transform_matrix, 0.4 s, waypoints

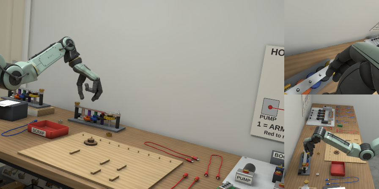R 802 -61 143, 0 0 -100, 54 -84 0, 35, tips 19 29 149, 31 83 150, 8 83 150, -13 49 80. Base. Camera -389 -1023 439, 86 48 -17, 50 -86 12
matrix: 0.839 0.544 0.001 0.802 0.544 -0.839 -0.001 -0.061 0.001 0.001 -1.000 0.143; gripper: 0.035; thumb: 0.019 0.029 0.149; index: 0.031 0.083 0.150; middle: 0.008 0.083 0.150; ring: -0.013 0.049 0.080
base: 0.000 0.000 0.000

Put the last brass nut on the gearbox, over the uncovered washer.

matrix: 0.532 0.847 0.000 0.772 0.847 -0.532 0.001 -0.170 0.001 -0.001 -1.000 0.115; thumb: 0.018 0.028 0.148; index: 0.031 0.084 0.150; ring: -0.013 0.048 0.079
